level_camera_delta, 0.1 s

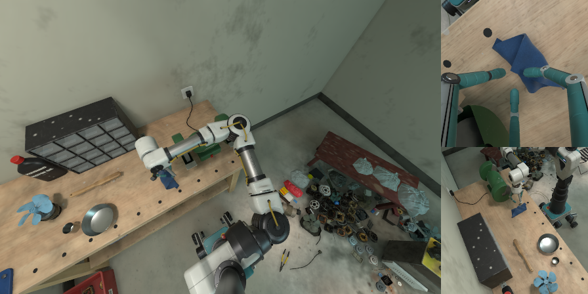R -284 823 290, 0 100 0, -83 0 56, 34, tips 0 -23 200, 20 12 200, -20 12 200. Camera 1786, 0 87 49, 100 0 0

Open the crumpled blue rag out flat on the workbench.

R500502499500500500498t500502500i499499500m501499500
